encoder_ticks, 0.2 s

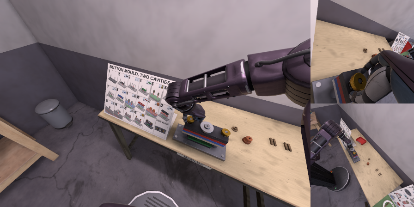R joints 118 -3 -126 102 -88 81 -32, 462 17 152, 1 0 -100, 62 -79 0, 27, tips 12 12 104, 12 67 105, 6 36 60, -8 34 51, -18 33 47. Torso joints 680. Base. Camera 124 33 562, 63 30 -72, 43 -90 0
3394,2018,615,3208,1049,2975,1684,27,12,12,104,12,67,105,6,36,60,-8,34,51,-18,33,47,680,0,0,2048

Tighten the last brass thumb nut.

3410,2043,609,3270,971,2924,1621,27,12,12,104,12,67,105,5,36,63,-8,33,54,-17,33,49,680,0,0,2048
